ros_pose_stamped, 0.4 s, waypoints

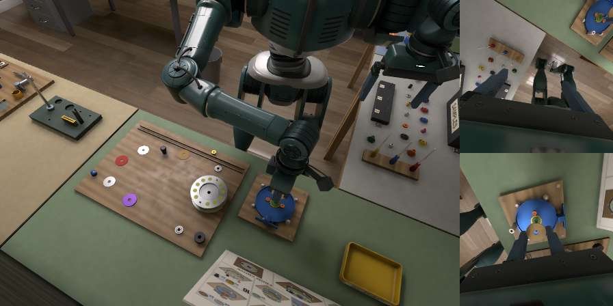R 477 8 95, 0 0 -100, 97 -26 0, 38. L 279 221 277, 0 0 -100, 0 -100 0, 110. Base. Camera 802 -73 681, -58 -10 -81, -19 98 2
right_pose: {position: {x: 0.4773, y: 0.0077, z: 0.0954}, orientation: {x: 0.793, y: 0.609, z: 0.000, w: 0.001}}
right_gripper: {position: 0.0379}
left_pose: {position: {x: 0.2786, y: 0.2214, z: 0.2765}, orientation: {x: -1.000, y: 0.000, z: 0.000, w: 0.000}}
left_gripper: {position: 0.1100}
base: {forward: 0.0000, left: 0.0000, turn_left: 0.000}

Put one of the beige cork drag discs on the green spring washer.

right_pose: {position: {x: 0.4783, y: 0.0075, z: 0.0816}, orientation: {x: 0.793, y: 0.609, z: 0.000, w: 0.002}}
right_gripper: {position: 0.0270}
left_pose: {position: {x: 0.2787, y: 0.2217, z: 0.2763}, orientation: {x: -1.000, y: 0.000, z: 0.000, w: 0.000}}
base: {forward: -0.0002, left: 0.0000, turn_left: 0.000}
